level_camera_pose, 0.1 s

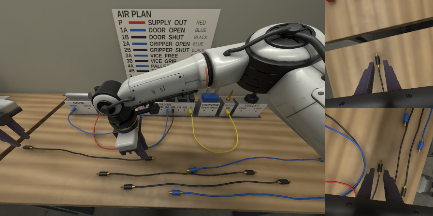R -68 395 200, 17 98 1, 9 0 -100, 25. L -587 394 250, -17 99 2, 10 0 100, 25. Base. Head 0 41. Camera 455, 0 66 75, 100 0 0
R483599300517598501509500400025 L353598312483599502510500600025 B500500500 E500500

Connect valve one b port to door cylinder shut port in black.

R483600299517599501509500400025 L353600312483598502510500600025
